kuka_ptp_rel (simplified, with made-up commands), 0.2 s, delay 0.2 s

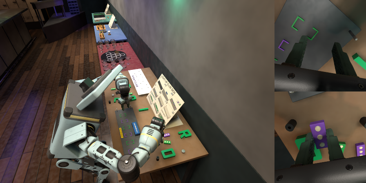R joints 136 54 -101 103 98 -90 51, 517 -299 90, 2 -1 -100, 6 100 -1, 23. L joints 122 35 -82 125 97 -96 25, 387 111 81, -1 -1 -100, 91 42 -1, 46. Torso joints 359. Base. Camera 248 -839 1018, 20 76 -62, 96 -27 -2

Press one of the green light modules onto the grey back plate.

R: PTP_REL {A1 0.14, A2 -0.37, A3 0.69, A4 5.07, A5 0.07, A6 0.48, A7 5.02}
R: GRIP(0.5)
L: PTP_REL {A1 0.07, A2 9.45, A3 0.92, A4 3.96, A5 0.98, A6 -0.34, A7 0.77}
